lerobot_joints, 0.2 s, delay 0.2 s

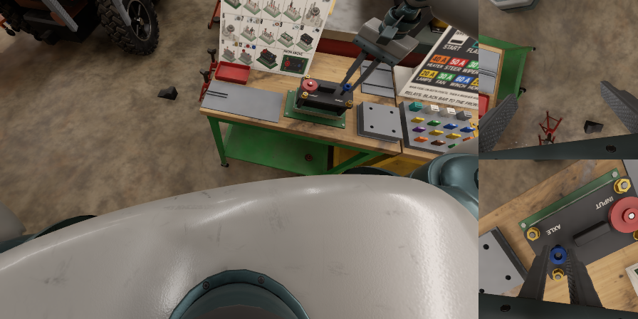R joints 77 77 -71 119 90 -97 102, 471 -456 136, 0 0 -100, 87 49 -1, 25. L joints 108 39 -90 85 -77 102 -133, 657 267 294, 0 0 -100, 0 100 0, 128. Torso joints 683. Head -10 69. Camera 110 -11 556, 35 -6 -93, -17 -98 0
{"right_j1.pos": 77.1, "right_j2.pos": 77.0, "right_j3.pos": -70.9, "right_j4.pos": 118.7, "right_j5.pos": 90.4, "right_j6.pos": -97.3, "right_j7.pos": 102.1, "right_grip.pos": 19, "left_j1.pos": 107.5, "left_j2.pos": 39.3, "left_j3.pos": -90.2, "left_j4.pos": 85.0, "left_j5.pos": -77.4, "left_j6.pos": 101.9, "left_j7.pos": -133.0, "left_grip.pos": 100, "t1.pos": 683.4, "pan.pos": -10.1, "tilt.pos": 68.8}

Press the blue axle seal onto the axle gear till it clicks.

{"right_j1.pos": 76.6, "right_j2.pos": 77.2, "right_j3.pos": -71.1, "right_j4.pos": 118.8, "right_j5.pos": 89.9, "right_j6.pos": -96.6, "right_j7.pos": 102.0, "right_grip.pos": 0, "left_j1.pos": 107.5, "left_j2.pos": 39.3, "left_j3.pos": -90.2, "left_j4.pos": 85.0, "left_j5.pos": -77.4, "left_j6.pos": 101.9, "left_j7.pos": -133.0, "left_grip.pos": 100, "t1.pos": 683.3, "pan.pos": -10.1, "tilt.pos": 68.8}
